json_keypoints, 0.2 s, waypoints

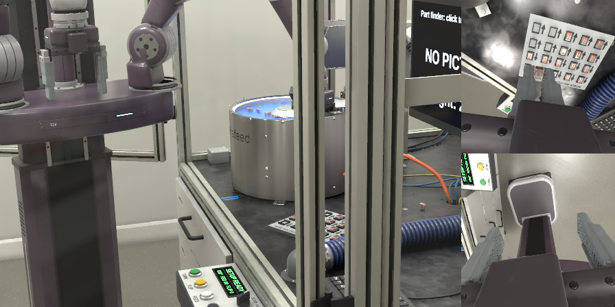R 337 -93 402, 0 0 -100, 0 -100 0, 94. L 303 490 203, -1 -1 -100, 95 30 -1, 12. Base. Camera 1789 -535 673, -85 46 -27, 48 88 -4
{"right": {"points": [337.1, -92.6, 522.1, 337.1, -35.8, 402.0, 337.1, -149.8, 402.2]}, "left": {"points": [303.8, 490.8, 323.2, 317.9, 494.8, 203.1, 287.4, 485.1, 203.4]}, "base": [0.0, 0.0, 0.000]}

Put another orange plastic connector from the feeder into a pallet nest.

{"right": {"points": [337.0, -92.8, 522.1, 336.9, -35.8, 402.1, 336.9, -149.8, 402.1]}, "left": {"points": [324.0, 479.8, 275.2, 337.9, 483.7, 155.2, 310.1, 475.8, 155.2]}}
